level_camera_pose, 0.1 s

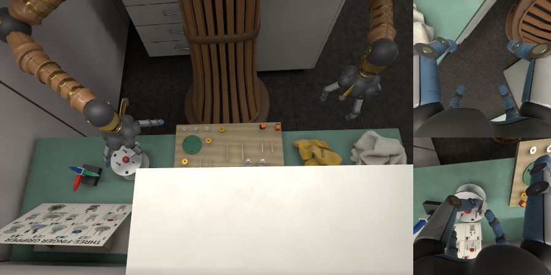R -381 956 326, 0 100 0, 64 0 -77, 22, tips 0 -21 178, 132 0 169, 0 21 178, -126 0 172. L 456 1016 515, 0 100 0, -100 0 2, 150, tips 0 85 179, 85 0 179, 0 -84 179, -84 0 179. Base. Camera 1125, -10 94 34, 99 10 0
R405739332500600500564500423022t500500500i500500500m500500500r500500500 L614754379500600500400500502150t500500500i500500500m500500500r500500500 B500500500

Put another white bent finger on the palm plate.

R405739332500600500564500423025t500499500i511500492m500502500r484500489
